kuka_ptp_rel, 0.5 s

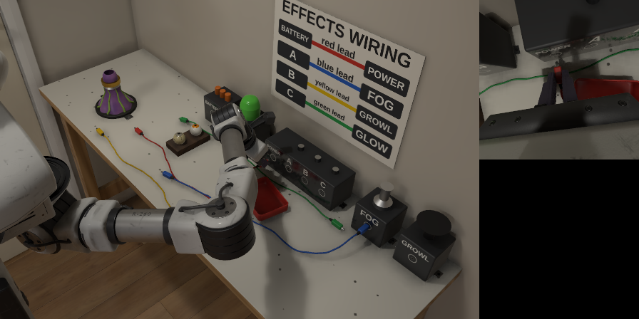R joints 59 101 -93 116 -107 67 63, 794 -7 57, 50 0 -87, 1 -100 0, 12. Torso joints 505. Base. Camera 130 -705 923, 48 57 -67, 76 -65 -1

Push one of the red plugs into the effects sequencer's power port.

PTP_REL {A1 -0.87, A2 -0.27, A3 -0.23, A4 -2.01, A5 0.28, A6 -0.30, A7 -1.21}
GRIP(0.2)
